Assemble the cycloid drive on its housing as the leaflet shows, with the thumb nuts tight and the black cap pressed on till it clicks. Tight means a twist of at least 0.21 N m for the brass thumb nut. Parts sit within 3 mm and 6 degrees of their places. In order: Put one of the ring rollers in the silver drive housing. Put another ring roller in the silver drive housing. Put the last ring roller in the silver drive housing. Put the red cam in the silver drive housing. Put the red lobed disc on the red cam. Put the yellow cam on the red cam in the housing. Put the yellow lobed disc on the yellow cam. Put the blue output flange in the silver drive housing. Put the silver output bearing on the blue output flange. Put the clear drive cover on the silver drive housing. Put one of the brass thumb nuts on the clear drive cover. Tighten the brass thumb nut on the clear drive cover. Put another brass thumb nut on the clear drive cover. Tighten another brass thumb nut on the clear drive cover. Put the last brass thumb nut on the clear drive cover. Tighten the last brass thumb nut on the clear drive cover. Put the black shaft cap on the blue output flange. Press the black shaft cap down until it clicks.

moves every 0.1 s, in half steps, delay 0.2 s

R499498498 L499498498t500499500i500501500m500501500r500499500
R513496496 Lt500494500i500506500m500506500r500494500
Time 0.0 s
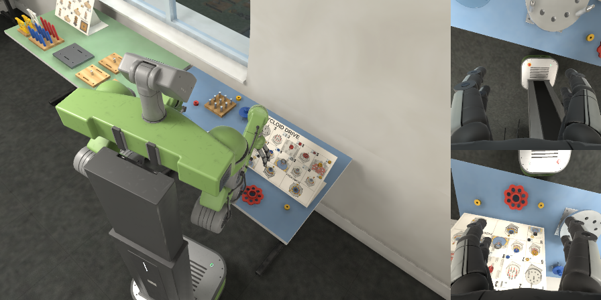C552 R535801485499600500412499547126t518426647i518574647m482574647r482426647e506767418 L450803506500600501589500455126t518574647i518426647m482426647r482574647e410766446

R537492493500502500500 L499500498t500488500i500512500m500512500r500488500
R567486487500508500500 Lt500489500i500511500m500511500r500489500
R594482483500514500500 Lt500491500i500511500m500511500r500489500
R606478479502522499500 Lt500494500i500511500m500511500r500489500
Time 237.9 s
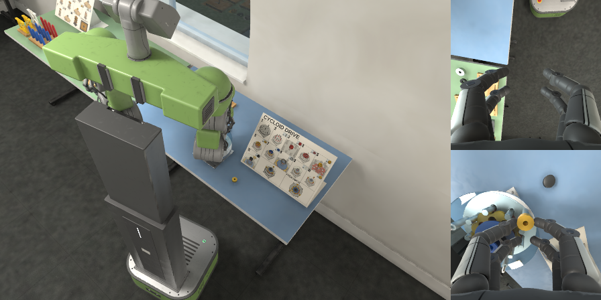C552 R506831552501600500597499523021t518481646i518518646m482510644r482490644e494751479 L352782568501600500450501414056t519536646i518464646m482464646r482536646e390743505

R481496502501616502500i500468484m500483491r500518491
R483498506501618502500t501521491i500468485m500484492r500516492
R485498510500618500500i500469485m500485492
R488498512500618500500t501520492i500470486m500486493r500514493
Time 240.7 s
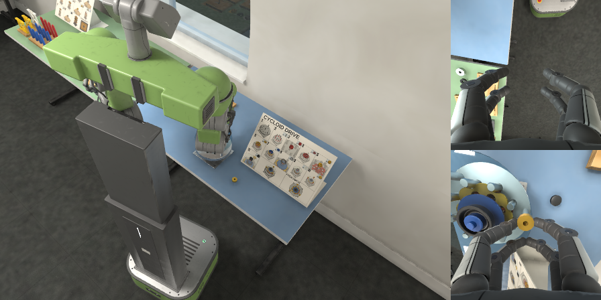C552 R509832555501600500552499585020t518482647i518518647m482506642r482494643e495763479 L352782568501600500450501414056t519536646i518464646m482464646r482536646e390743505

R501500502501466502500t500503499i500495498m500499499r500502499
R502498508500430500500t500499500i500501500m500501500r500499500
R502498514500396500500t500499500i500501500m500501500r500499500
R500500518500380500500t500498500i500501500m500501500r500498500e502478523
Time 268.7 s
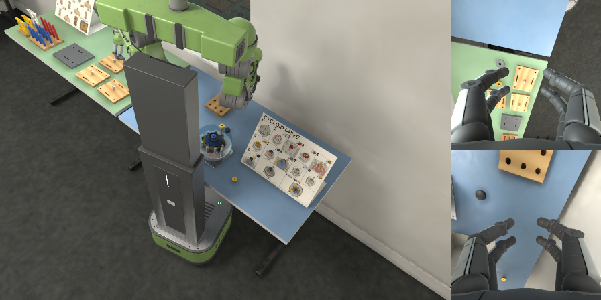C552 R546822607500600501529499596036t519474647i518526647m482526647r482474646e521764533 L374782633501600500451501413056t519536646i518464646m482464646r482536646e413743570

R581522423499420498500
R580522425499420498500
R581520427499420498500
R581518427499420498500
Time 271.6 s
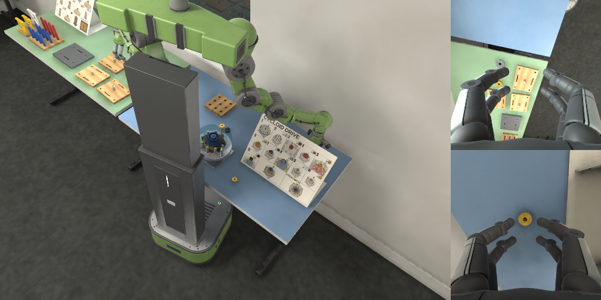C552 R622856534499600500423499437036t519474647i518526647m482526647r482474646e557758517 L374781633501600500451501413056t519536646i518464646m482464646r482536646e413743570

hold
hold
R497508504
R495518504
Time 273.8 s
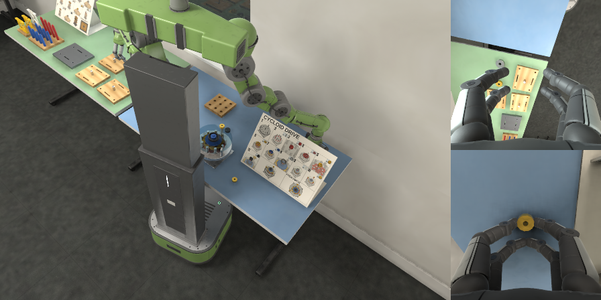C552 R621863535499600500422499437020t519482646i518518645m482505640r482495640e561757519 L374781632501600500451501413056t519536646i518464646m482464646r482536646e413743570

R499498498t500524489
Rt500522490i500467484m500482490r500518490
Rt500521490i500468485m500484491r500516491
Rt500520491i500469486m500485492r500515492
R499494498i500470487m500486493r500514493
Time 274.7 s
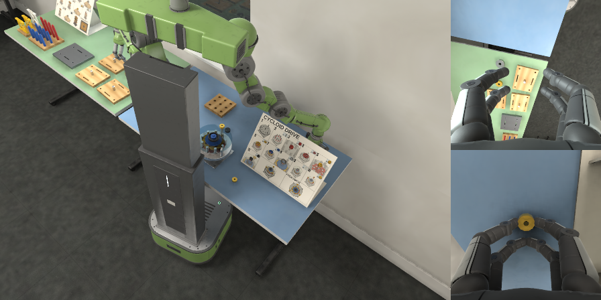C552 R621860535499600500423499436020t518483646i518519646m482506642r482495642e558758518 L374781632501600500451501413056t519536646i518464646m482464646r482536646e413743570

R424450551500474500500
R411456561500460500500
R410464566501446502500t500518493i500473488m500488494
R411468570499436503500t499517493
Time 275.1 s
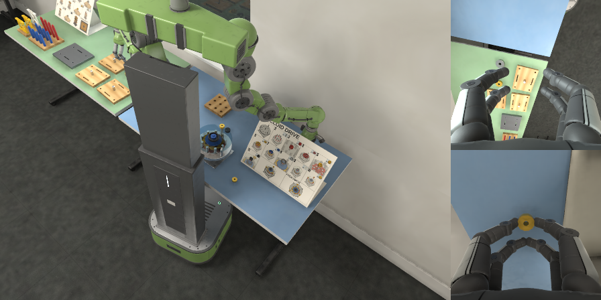C552 R607850545500600499435500424020t519483646i518519646m482506642r482495642e541762518 L374781632501600501451501413056t519536646i518464646m482464646r482536646e413743570

R413468569499432503500m500489494r500511494
R412468567501432502500i500474489r500511495
R414470566501432502500e460488499
R412470567501432502500e467486500
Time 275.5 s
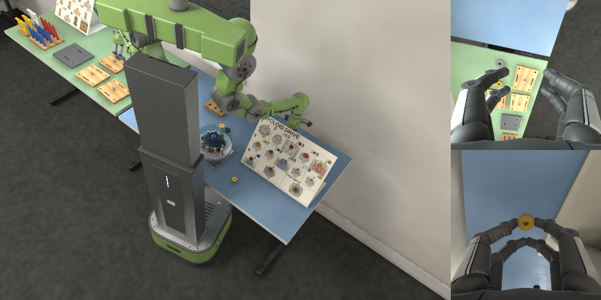C552 R591844557500600498472499404021t518482646i518519646m482506642r482495642e528762517 L374782633501600500451501413056t519536646i518464646m482464646r482536646e413743570

R410468568501430502500e471486500
R407470565501430502500t501516493i500475489m500490495r500510495
R407476561501432502500
R403478556502432504500
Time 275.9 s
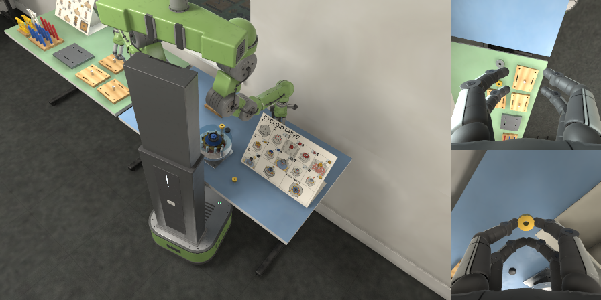C552 R573837571501600499521498402021t518482646i518519646m482505642r482494642e521760517 L374782633501600500451501413056t519536646i518464646m482464646r482536646e413743570

R403474556502432504500
R403470556501432502500
R404470554501430502500
R401472548501430502500
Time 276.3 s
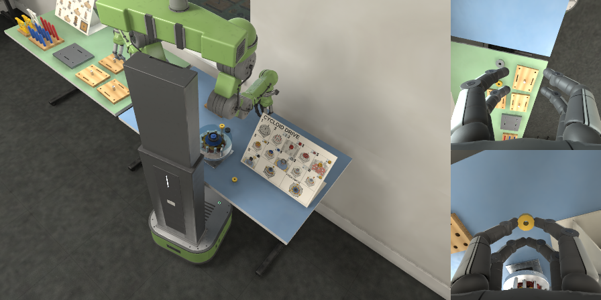C552 R551831584501600499570498428021t519482646i518519646m482505642r482494642e518758518 L374782633501600500451501413056t519536646i518464646m482464646r482536646e413743570

R399474543499432503500
R396474537499432503500
R393470536501432502500
R390472525501430502500
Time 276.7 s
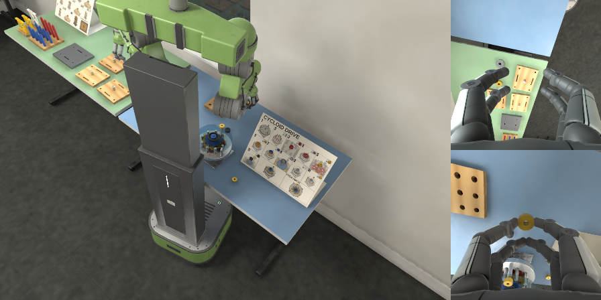C552 R534826593502600499594498465021t519482646i518519646m482505642r482494642e515755521 L373782633501600500451501413056t519536646i518464646m482464646r482536646e413743570

R390472514501430502500
R391474498501432502500
R389474483499432503500
R391478474499436503500
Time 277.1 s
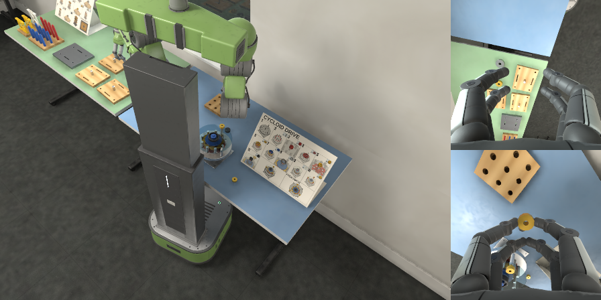C552 R511820599502600500599498514021t519482646i518519646m482505642r482494642e511753523 L373782633501600500451501413056t519536646i518464646m482464646r482536646e413743570

R389484470499444503500
R396492471499456503500
R409500474499470503500
R430510482501484502500
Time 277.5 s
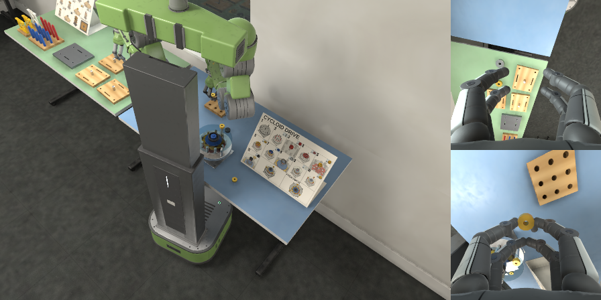C552 R488816594502600500584498555020t519482646i518519646m482505642r482494642e507751521 L373782633501600500451501413056t519536646i518464646m482464646r482536646e413743570

R456520492501492502500
R480520496
hold
hold
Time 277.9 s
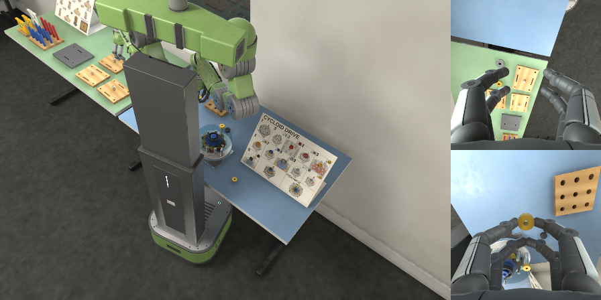C552 R476819592502600500577498564020t519482646i518519646m482505642r482494642e505753522 L373782633501600500451501413056t519536646i518464646m482464646r482536646e413743570

R501498497
hold
hold
Rt499516494i501475489
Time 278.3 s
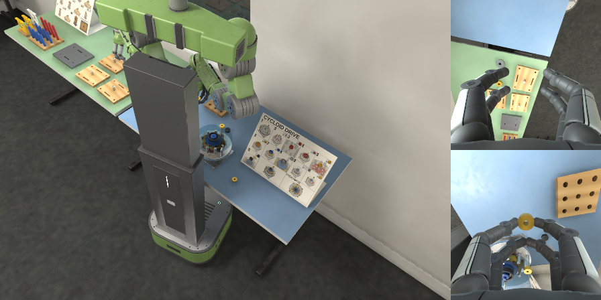C552 R475820592501600500577499564020t519482646i518519646m482505642r482494642e505753522 L373782633501600500451501413056t519536646i518464646m482464646r482536646e413743570

Ri501475489
R503498496i501475489
Ri501475489
Ri501476489m500491495
Ri501476490m500491496r500509496
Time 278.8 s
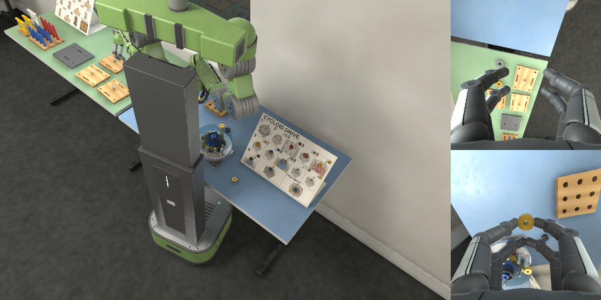C552 R475820592501600500577499564021t518482646i518519646m482505642r482494642e505753522 L373782633501600500451501413056t519536646i518464646m482464646r482536646e413743570

Rt500515494i501477490m500492496
Ri501477491 B497501494
Ri501477491 B491503484
Ri501478491r500508496 B485505471
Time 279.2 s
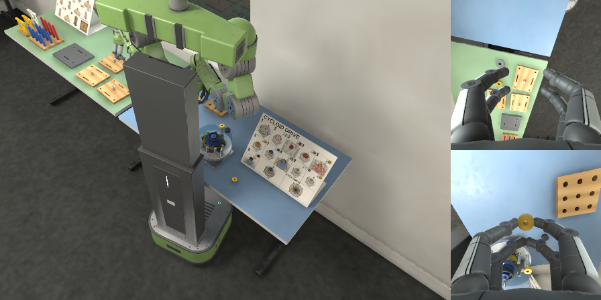C552 R476820592501600500577499563021t518482646i518518646m482506642r482494642e505753522 L374782633501600500450501413056t519536646i518464646m482464646r482536646e413743570

Ri501478491 B479507460
B474509450
B469510441
B465512433
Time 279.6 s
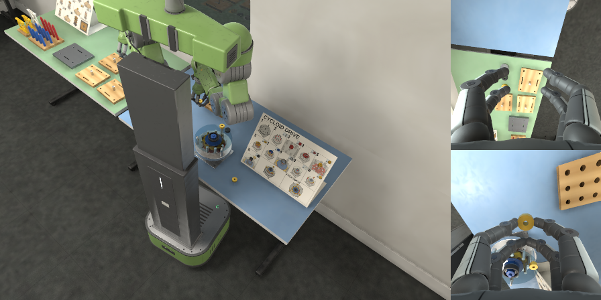C552 R478820583501600500584499554021t518482646i518519646m482506642r482494642e499753510 L382782636501600500441501419056t519536646i518464646m482464646r482536646e413743568

B462514427
B460515423
B459515421
B459515421
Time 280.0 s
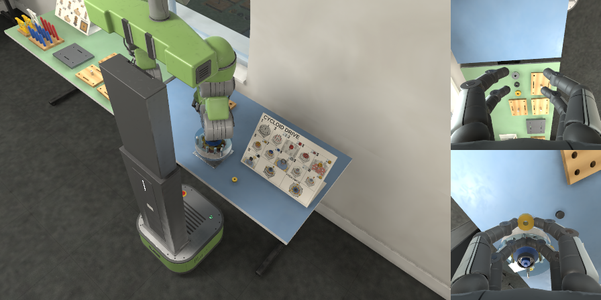C552 R480820566501600500593499536021t518482646i518519646m482506642r482494642e486753491 L397781638501600500425501433056t519536646i518464646m482464646r482536646e413743566

R499500499 B460515422
B462515425
B464513430
B467512437
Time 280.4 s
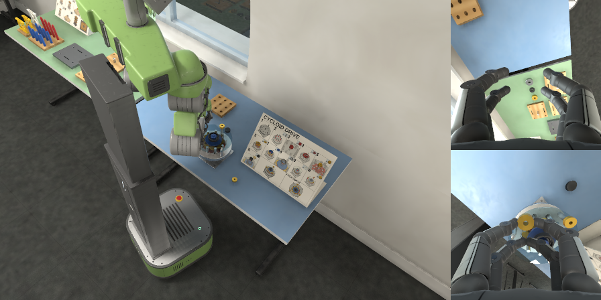C552 R478820548501600500599499513021t518482646i518519646m482506642r482494642e467753474 L413781637501600500412501452056t519536646i518464646m482464646r482536646e413743563

B472510446
B477508455
B483506466
B488504477
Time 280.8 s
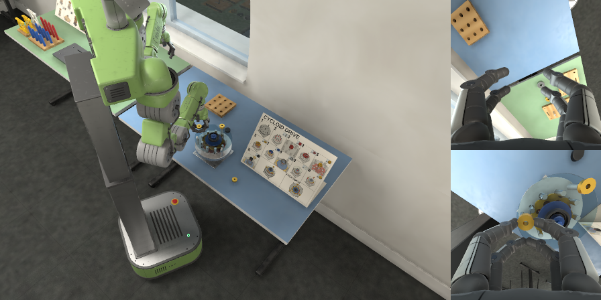C552 R474820536501600500600499497021t518482646i518519646m482506642r482494642e451753464 L425782634501600500405501467056t519536646i518464646m482464646r482536646e413743561

B494501489
hold
hold
hold
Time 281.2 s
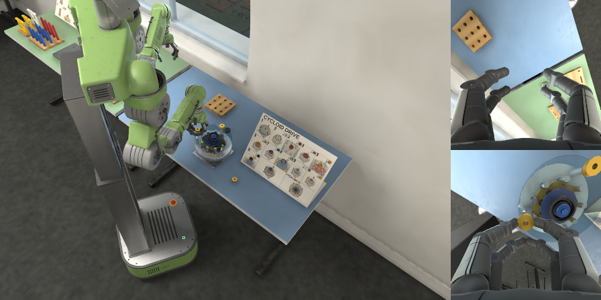C552 R473820533501600500600499493021t518482646i518519646m482506642r482494642e446753462 L428782633501600500404501471056t519536646i518464646m482464646r482536646e413743560

hold
hold
hold
hold
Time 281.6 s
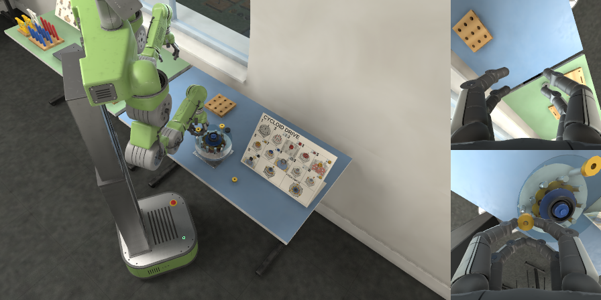C552 R473820533501600500600499493021t518482646i518519646m482506642r482494642e446753462 L428782633501600499404501471056t519536646i518464646m482464646r482536646e413743560

hold
hold
R494510498
R487524499500498500500
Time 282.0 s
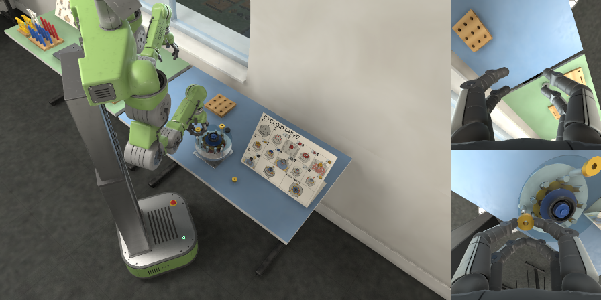C552 R473820533501600500600499493021t518482646i518519646m482506642r482494642e446753462 L428782633501600499404501471056t519536646i518464646m482464646r482536646e413743560

R490534498
R496532499
R499518497
hold
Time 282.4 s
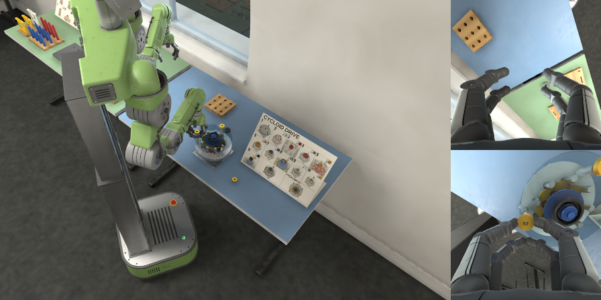C552 R472826533501600499600499494021t518482646i518519646m482506642r482494642e446755463 L428782633501600499404501471056t519536646i518464646m482464646r482536646e413743560

hold
R498502495
R496508494
R497514497
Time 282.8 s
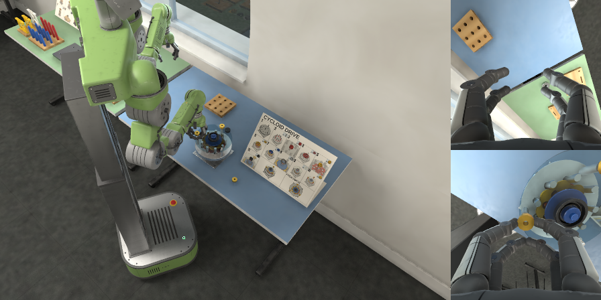C552 R472827533501600499600499493021t518482646i518519646m482506642r482494642e446755462 L428782633501600499404501471056t519536646i518464646m482464646r482536646e413743560

R498516499
R499514497
R501510498
R501506498
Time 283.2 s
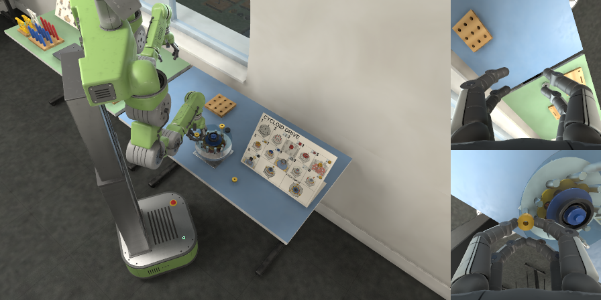C552 R472831533501600499600499494021t518482646i518519646m482506642r482494642e446756462 L428782633501600499404501471056t519536646i518464646m482464646r482536646e413743560

hold
hold
hold
R497502497500516500500
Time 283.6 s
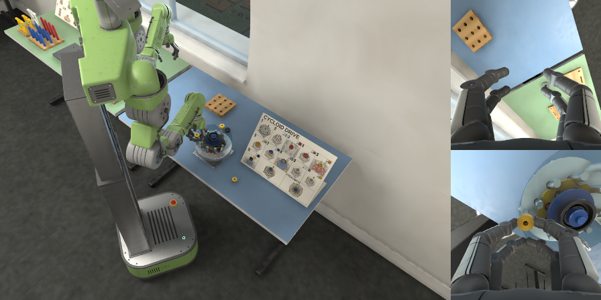C552 R472831533501600500600499494021t518482646i518518646m482506642r482494642e446756463 L428782633501600500404501471056t519536646i518464646m482464646r482536646e413743560

R494502498500536500500
R490502498500558500500
R487502501500576500500
R485502505500594500500
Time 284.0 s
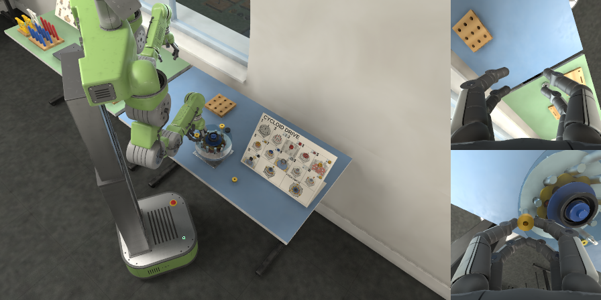C552 R470831533501600500595499470021t518482646i518518646m482506642r482494642e446757462 L428782633501600499404501471056t519536646i518464646m482464646r482536646e413743560

R486502508500606500500
R487502512500612500500
R490502515499614502500
R493500517499616502500
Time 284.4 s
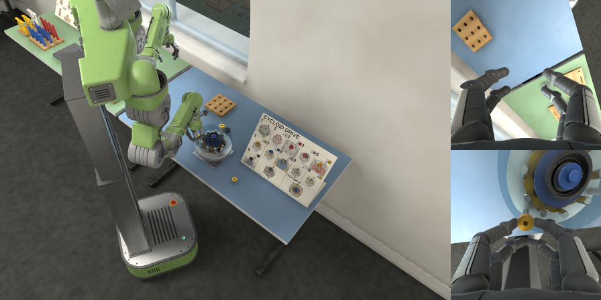C552 R466831535501600499551499414021t518482646i518519646m482506642r482494642e445760463 L428782633501600500404501471056t519536646i518464646m482464646r482536646e413743560

R496500516500614500500
R501500515500614500500
R503500514500614500500
R506502513500614500500
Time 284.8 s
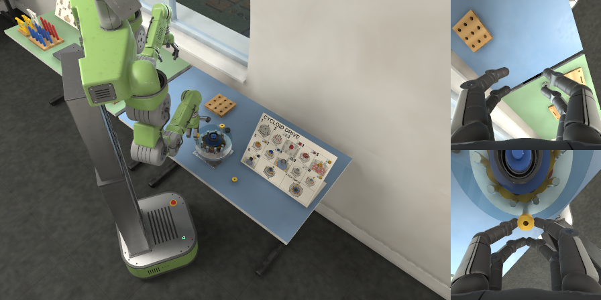C552 R465831540500600499461499408021t518482646i518519646m482506642r482494642e446761466 L428782633501600499404501471056t519536646i518464646m482464646r482536646e413743560

R508502512502612501500
R512500509502612501500i499477491
R513500505500614500500
R516500502500614500500i499478491r500509496
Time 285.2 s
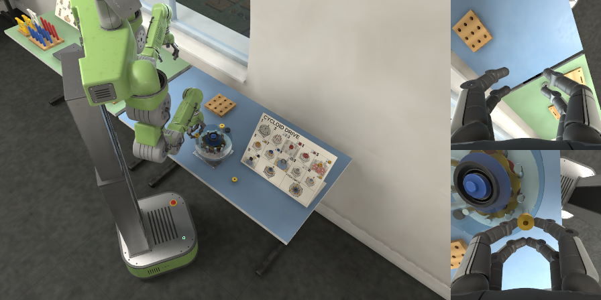C552 R467831544499600500406499467020t518482646i518518646m482506642r482494642e447763469 L428782633501600500404501471056t519536646i518464646m482464646r482536646e413743560

R516500498502614501500
R515498495502612501500
R514500491500612500500i499479491e504500500
R511502487500614500500i499479491
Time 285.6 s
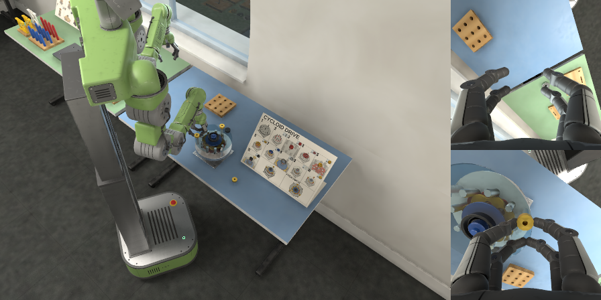C552 R472831545499600501412499547021t518481647i518518646m482506642r482494642e448765470 L428782633501600499404501471056t519536646i518464646m482464646r482536646e413743560

R508502486500614500500i499479491
R505502482502614501500i499479492
R501502481502612501500i498480492
R499502480500612500500t501518493i498479491m500491495r500509495
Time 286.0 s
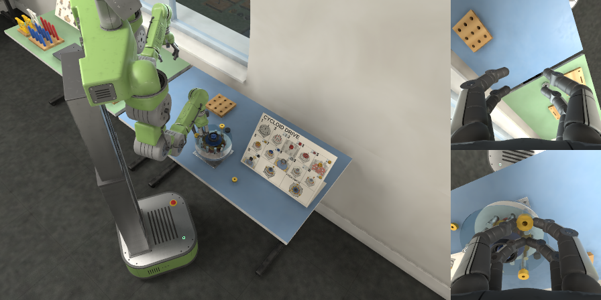C552 R476831543500600501465499594020t518481647i518517646m482506642r482494642e449766468 L428782633501600500404501471056t519536646i518464646m482464646r482536646e413743560

R495502481500614500500i498479491
R490502481500614500500i498479491
R487500484500606500500i498479491
R489502489500568500500i498478491r500510496
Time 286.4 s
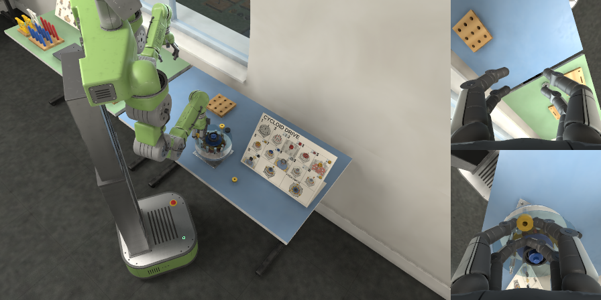C552 R477831537501600501554499584020t518481647i518518646m482506642r482494642e448768465 L428782633501600500404501471056t519536646i518464646m482464646r482536646e413743560

R493502497500526500500i498478490m500490495r500510495
Ri498478491
Ri498478491
R496500500500496500500t500513495i499483494m500493497r500507497
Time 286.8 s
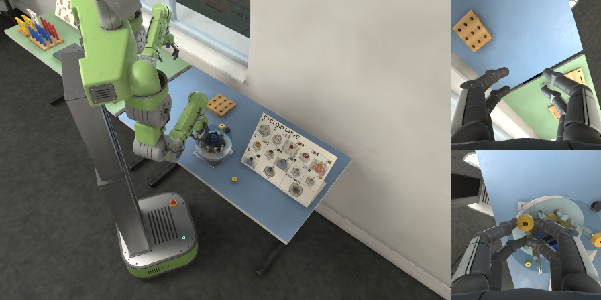C552 R476831536501600500571499571020t518482646i518518646m482506642r482494642e447769464 L428782633501600500404501471056t519536646i518464646m482464646r482536646e413743560

R497502501500484500500t500504498i499494498m500497499r500502499
R499502504500468500500t500499500i500501500m500501500r500499500
R502500507500432500500t500499500i500501500m500501500r500499500
R504500512500398500500t500498500i500501500m500502500r500499500
